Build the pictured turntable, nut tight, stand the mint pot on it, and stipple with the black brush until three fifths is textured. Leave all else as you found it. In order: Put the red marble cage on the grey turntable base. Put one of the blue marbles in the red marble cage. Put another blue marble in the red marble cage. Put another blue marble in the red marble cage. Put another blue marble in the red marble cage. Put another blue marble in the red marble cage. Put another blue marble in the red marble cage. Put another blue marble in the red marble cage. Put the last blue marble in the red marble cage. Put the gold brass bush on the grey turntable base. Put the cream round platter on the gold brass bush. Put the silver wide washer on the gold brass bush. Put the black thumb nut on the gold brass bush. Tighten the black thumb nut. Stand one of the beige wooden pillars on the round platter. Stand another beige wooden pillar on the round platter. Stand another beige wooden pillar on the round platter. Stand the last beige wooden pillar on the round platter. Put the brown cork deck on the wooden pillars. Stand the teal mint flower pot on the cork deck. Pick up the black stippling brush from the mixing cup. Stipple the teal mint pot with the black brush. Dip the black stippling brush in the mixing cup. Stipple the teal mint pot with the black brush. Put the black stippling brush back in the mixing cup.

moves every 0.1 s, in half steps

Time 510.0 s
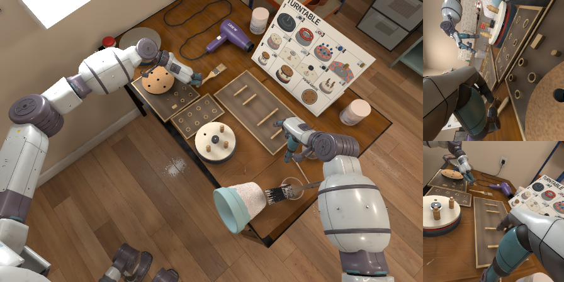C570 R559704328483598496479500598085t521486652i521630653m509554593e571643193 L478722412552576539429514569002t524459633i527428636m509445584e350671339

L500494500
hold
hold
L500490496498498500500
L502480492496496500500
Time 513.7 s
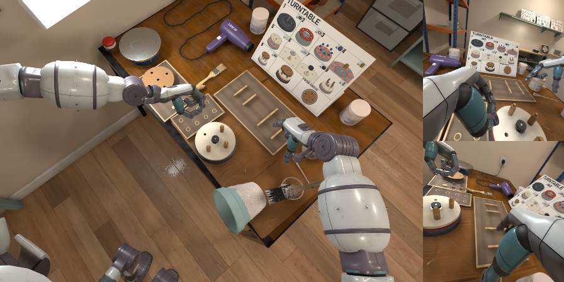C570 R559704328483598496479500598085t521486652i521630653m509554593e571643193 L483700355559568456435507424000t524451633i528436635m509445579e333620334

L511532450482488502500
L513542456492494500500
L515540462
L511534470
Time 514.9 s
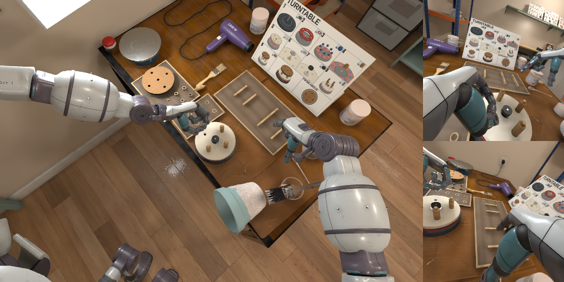C570 R560704328483598496479500598085t521486652i521630653m509554593e571643193 L486709343559566453437502423000t524451633i528436635m509445579e343615335

L493474522512518500500t501498499i500500499m500500507
L487470530516522500500t500504500i499493500m500500507
L485464536520526500500t500501500i499497500m500500508
L483464540522530497500t500504500i499495500m500500507
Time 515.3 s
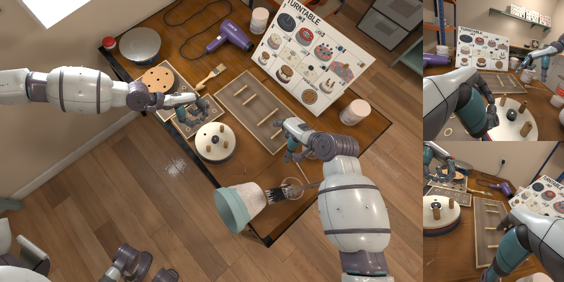C570 R559704328483599496479500598085t521486652i521630653m509554593e571643193 L484703349551572453425511435000t524453633i527431635m509445589e332628336

L485466540522532497500t500502500m500500503
L487476540522532499500t500505500i499495500m500500502
L493482538522532499500t500502500i500498500m500501502
L497494536522532497500t500504500i499496500
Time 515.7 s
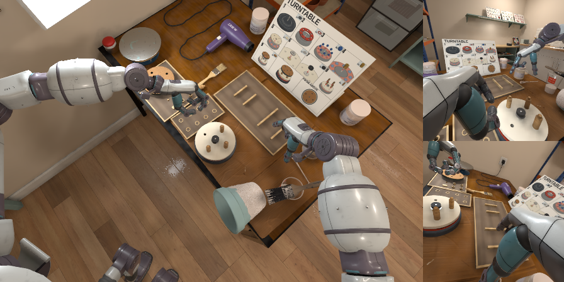C570 R559704328483599496479500598085t521486652i521630653m509554593e571643193 L481699356542578454414519453000t524456633i527427635m509445592e328644337

L499504532522532497500t500501500i500499500
L501512532522532499500t500504500i499496500
L503512532524530499500t500501501i500499500e538522509
L503510532524530499500t500503501i499497500
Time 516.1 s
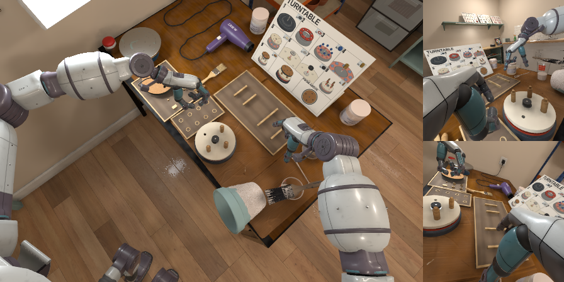C570 R559704328483599496479500598085t521486652i521630653m509554593e571643193 L481701364532586460406526479003t524459633i526424635m509446593e334652338

L503508532524532499500i500499500
L501510532522532499500i500498500
L503510532522532499500
L501510532524532501500t501502500i500498500
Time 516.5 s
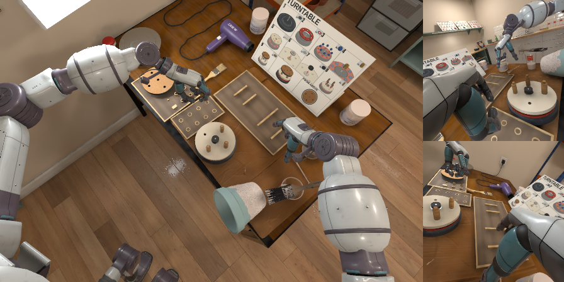C570 R559704328483599496479500598085t521486652i521630653m509554593e571643193 L481703371525591468404528506006t524461634i526422635m509446593e343655340

L501510530524532501500i500499500e546498507
L501510530524530501500t500502500
L501508532524530501500i500499500
L501506532524532501500
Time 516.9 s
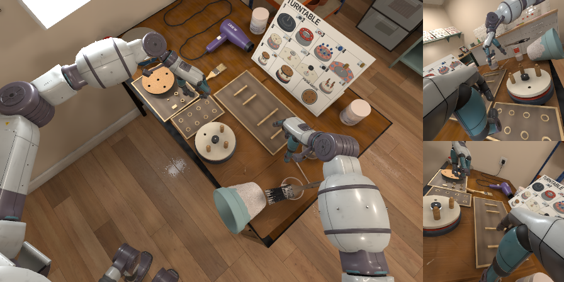C570 R560704328483599496479500598085t521486652i521630653m509554593e571643193 L480705378519596479408525531008t524463634i526421635m509446593e352656341

L499510532524532501500t500501500
L499510530524532501500t500501500i500499500
L501510530524532499500e546490501
L499510532524532501500t500502500i499498500
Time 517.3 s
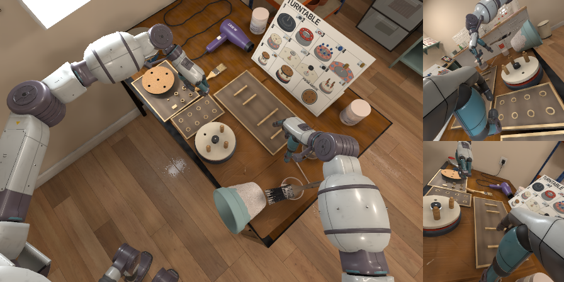C570 R559704328483599496479500598085t521486652i521630653m509554593e571643193 L480707384517598491418519554010t524463634i526420635m509446593e361656341

L499510532524530501500
L501510532524530501500
L501512534524530501500t500501500i500499500
L501518536524532501500t500501500
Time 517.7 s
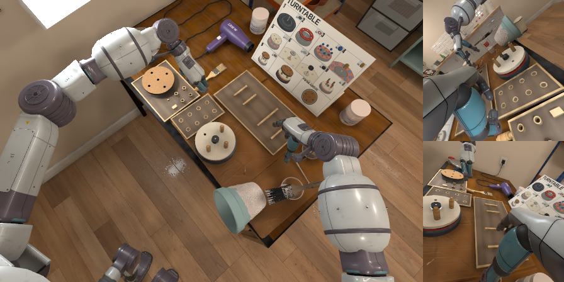C570 R559704328483599496479500598085t521486652i521630653m509554593e571643193 L480709391516599502430510571012t524465633i526418635m509446593e371655341

L499526538524530501500
L501544538516520502500
L501558536510510502500e546516493
L501560532
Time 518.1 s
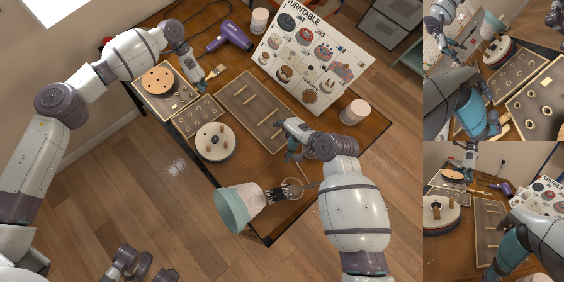C570 R559704328483599496479500598085t521486652i521630653m509554593e571643193 L480717399517598511441501581013t524465633i526418635m509446593e380657340

L499548524
L498534516
L498522510
L500510506
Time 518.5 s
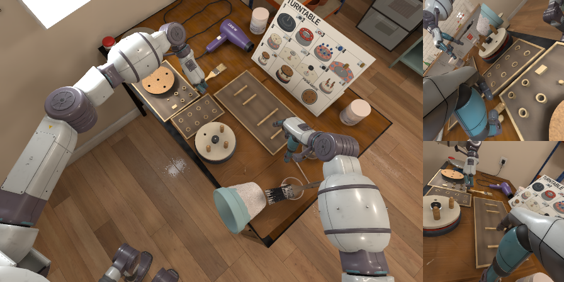C570 R559704328483599496479500598085t521486652i521630653m509554593e571643193 L480725403517598512442500581013t524466633i526418635m509446593e386660339

L500504502500500500500
hold
hold
hold
L500502500
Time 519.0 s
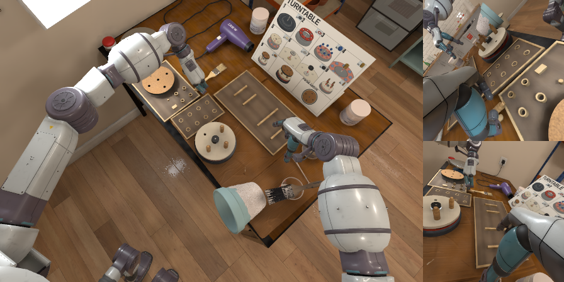C570 R559704328483599496479500598085t521486652i521630653m509554593e571643193 L480725403517598512442500581013t524466633i526418635m509446593e386660339

L500506498
L498510498
L498510498
L498512500
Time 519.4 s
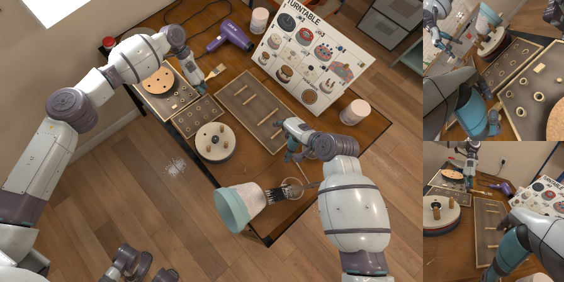C570 R559704328483598496479500598085t521486652i521630653m509554593e571643193 L479727402517598512441500581013t524466633i526418635m509446593e386661339

L500514500
L500516500
L500514498t500499500i500501500
L498514500
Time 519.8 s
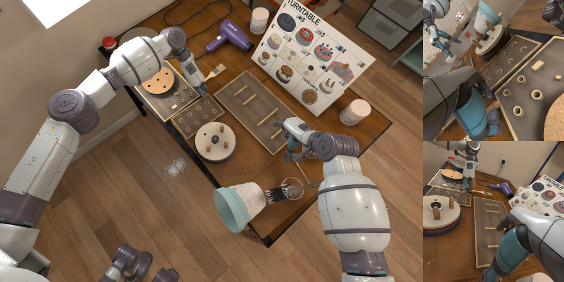C570 R560704328483598496479500598085t521486652i521630653m509554593e571643193 L479730402517598512442500581012t524465633i526418635m509446593e386663338

L498512500
L500512500
L500510500
Li500499500
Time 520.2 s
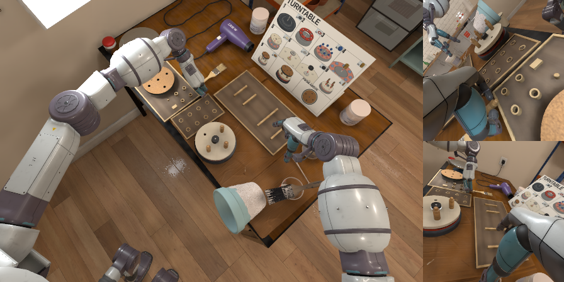C570 R559704328483599496479500598085t521486652i521630653m509554593e571643193 L479732403517598512441500581011t524465633i526420635m509446593e387664338

L500508500
hold
Lt500498500i500503501
Lt500496500i500504501
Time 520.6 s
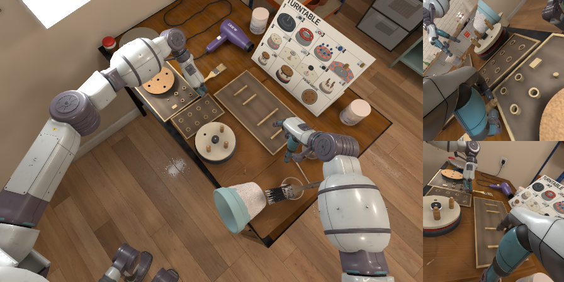C570 R559704328483599496479500598085t521486652i521630653m509554593e571643193 L479732403517598512441501581010t524464634i526421635m509446593e387664338

Lt500496500i501504501
Lt500497500i501505500
Lt500497500i501505500
Li501506500
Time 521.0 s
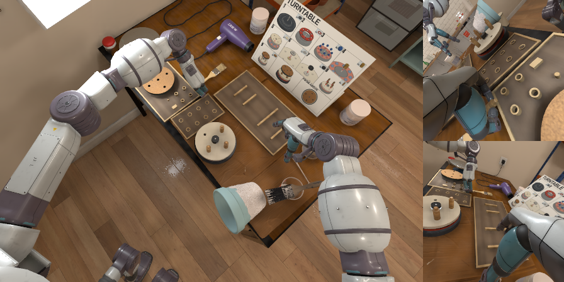C570 R560704328483598496479500598085t521486652i521630653m509554593e571643193 L479732402517598512442500581004t524460634i527426636m509446593e387664338

L498502500t500501499i500502499m500500499
Lt500499498i500503497m500500497
Lt501497497i501504496m500501496
Li501503498m500500496
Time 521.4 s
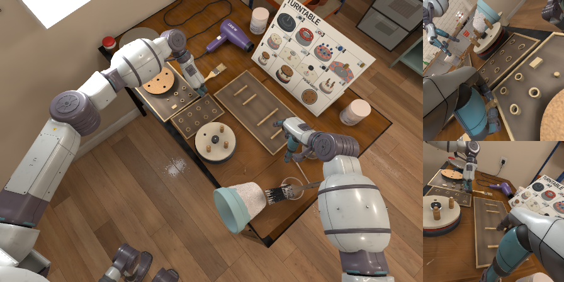C570 R559704328483598496479500598085t521486652i521630653m509554593e571643193 L479733402517598512441500581003t524461632i527427635m509446590e387665338

Lt501495499i501505499m500500496
Lt501494499i501505499m500500496
L500498498i501506498m500500496
L500496500t500494498i501507497m500500496
